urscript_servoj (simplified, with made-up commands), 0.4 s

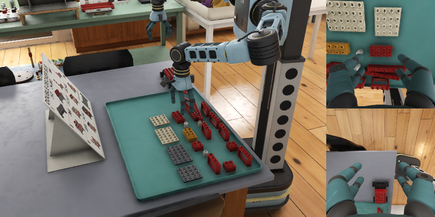R joints 65 61 -60 107 -99 101 30, 459 -282 921, 0 0 -100, -98 -21 0, 80, tips 19 -48 131, 19 48 131, -19 48 131, -19 -48 131. L joints 88 70 -104 115 -97 76 -29, 417 294 830, 0 0 -100, 27 -96 0, 73, tips 19 44 131, 19 -45 132, -19 -45 131, -19 45 131. Torso joints 652. Base. Camera 574 1417 1510, -6 -85 -52, -100 9 -3
right: servoj([1.1409, 1.0619, -1.0502, 1.8696, -1.7250, 1.7593, 0.5229])
right: rq_move(73)
right: set_thumb([0.019, -0.048, 0.131])
right: set_index([0.019, 0.048, 0.131])
right: set_middle([-0.019, 0.048, 0.131])
right: set_ring([-0.019, -0.048, 0.131])
left: servoj([1.5336, 1.2224, -1.8128, 2.0001, -1.7014, 1.3249, -0.5053])
left: rq_move(88)
left: set_thumb([0.019, 0.044, 0.131])
left: set_index([0.019, -0.045, 0.132])
left: set_middle([-0.019, -0.045, 0.131])
left: set_ring([-0.019, 0.045, 0.131])
set_torso([0.652])
set_base([0.000, 0.000, 0.0000])

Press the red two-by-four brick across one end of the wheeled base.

right: rq_move(72)
right: set_index([0.019, 0.049, 0.131])
right: set_middle([-0.019, 0.049, 0.131])
right: set_ring([-0.019, -0.049, 0.131])
left: servoj([1.5016, 1.2089, -1.8290, 1.9869, -1.7368, 1.2836, -0.4859])
left: rq_move(86)
left: set_thumb([0.019, 0.045, 0.131])
left: set_middle([-0.019, -0.046, 0.131])
left: set_ring([-0.019, 0.046, 0.131])
